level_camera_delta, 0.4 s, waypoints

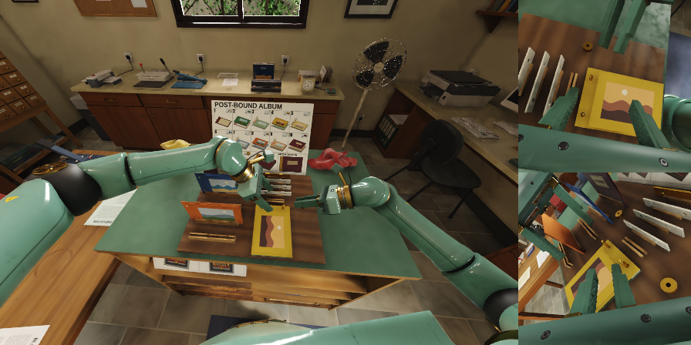R 129 467 320, -85 49 20, 43 43 79, 20. L 31 448 325, 56 83 -5, -8 -1 -100, 70. Base. Head -7 46. Camera 570, 0 72 70, 100 0 0

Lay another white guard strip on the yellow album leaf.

R487519559525465470500 L500500500 B500500500 E500500
